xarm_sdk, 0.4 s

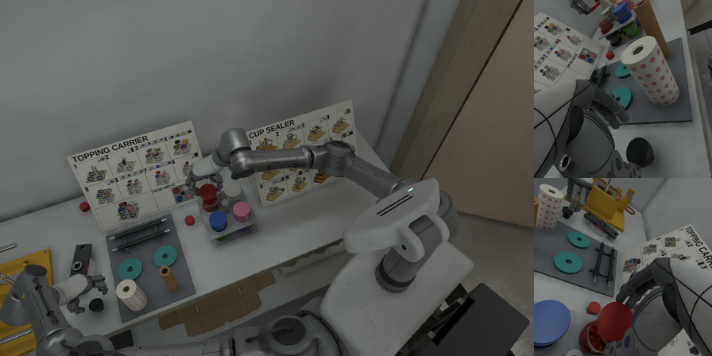R 668 76 176, 1 2 -100, 57 82 2, 54, tips 12 13 134, 26 83 136, 7 84 136, -10 44 67. L 630 543 73, 0 0 -100, -26 96 0, 58, tips 13 -14 134, 26 -88 135, 7 -88 136, -11 -43 71. Base. Camera 2 367 1203, 45 -37 -81, -65 -76 -1
right.set_servo_cartesian([668.2, 76.4, 176.4, 178.9, -0.1, 145.2])
right.set_gripper_position(446)
right.move_thumb(12.4, 12.8, 134.3)
right.move_index(25.9, 83.0, 135.6)
right.move_middle(6.9, 83.9, 135.6)
right.move_ring(-10.4, 44.4, 67.2)
left.set_servo_cartesian([630.2, 543.5, 73.1, -179.8, 0.1, -164.7])
left.set_gripper_position(474)
left.move_thumb(12.6, -14.0, 133.9)
left.move_index(25.8, -88.0, 135.1)
left.move_middle(7.0, -87.9, 135.5)
left.move_ring(-10.6, -43.5, 71.2)
base.move(0.0, 0.0, 0.0)

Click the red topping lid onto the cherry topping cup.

right.set_servo_cartesian([670.2, 76.5, 173.2, 178.9, -0.1, 145.2])
right.set_gripper_position(324)
right.move_thumb(11.3, 16.5, 134.1)
right.move_index(25.5, 81.4, 135.3)
right.move_middle(6.4, 82.1, 135.2)
right.move_ring(-10.4, 43.8, 67.5)
left.set_servo_cartesian([630.3, 543.9, 73.6, -179.8, 0.1, -164.7])
left.set_gripper_position(477)
left.move_thumb(12.8, -14.2, 133.9)
left.move_index(25.8, -88.1, 135.1)
left.move_middle(6.2, -87.6, 135.5)
